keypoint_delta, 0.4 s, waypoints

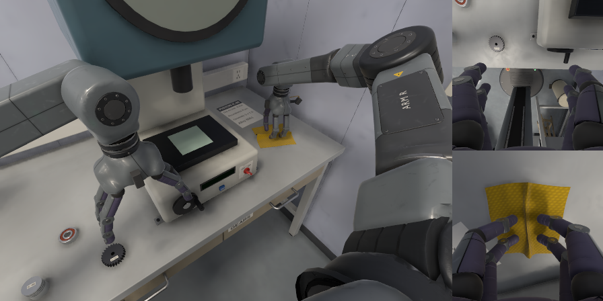R 208 592 778, 0 100 0, 20 0 -98, 35, tips 22 -27 176, 22 27 176, -22 28 176, -22 -28 176. L -173 424 281, 0 100 0, 82 0 58, 151, tips 22 88 176, 22 -88 176, -22 -88 176, -22 88 176. Camera 1416, 0 67 74, 100 0 0

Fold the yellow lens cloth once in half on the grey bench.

R500508501t500499501i500500500m500500500r500500500 L500500500
